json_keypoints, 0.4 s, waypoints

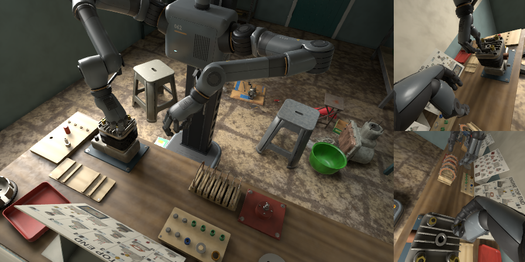R 566 -73 198, -7 -20 -98, 34 92 -21, 4, tips 17 37 123, 24 55 124, 6 60 125, -13 41 60. L 504 144 244, 0 0 -100, -83 57 0, 47, tips 17 -15 124, 26 -78 125, 6 -78 125, -13 -40 66. Base. Camera 1014 399 832, -65 -24 -72, -43 90 9
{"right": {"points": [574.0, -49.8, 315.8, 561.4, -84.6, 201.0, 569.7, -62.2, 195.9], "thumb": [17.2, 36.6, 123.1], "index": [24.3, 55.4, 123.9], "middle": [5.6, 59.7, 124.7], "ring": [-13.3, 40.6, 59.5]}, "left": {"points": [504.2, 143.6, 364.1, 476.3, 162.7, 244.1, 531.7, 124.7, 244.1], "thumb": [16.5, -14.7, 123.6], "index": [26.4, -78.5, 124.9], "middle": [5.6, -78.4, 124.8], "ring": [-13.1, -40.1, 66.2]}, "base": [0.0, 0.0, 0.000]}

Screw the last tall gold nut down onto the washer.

{"right": {"points": [590.7, -59.9, 316.7, 560.2, -76.3, 201.4, 577.5, -67.3, 197.2], "thumb": [18.7, 54.1, 116.4], "index": [23.3, 47.9, 121.1], "middle": [5.6, 49.4, 120.0], "ring": [-13.3, 41.6, 57.0]}, "left": {"points": [505.3, 144.5, 363.2, 477.2, 163.5, 243.3, 532.9, 125.4, 243.1], "thumb": [16.4, -14.9, 123.6], "index": [26.3, -79.2, 125.0], "middle": [5.6, -78.7, 124.8], "ring": [-13.4, -40.0, 65.5]}}
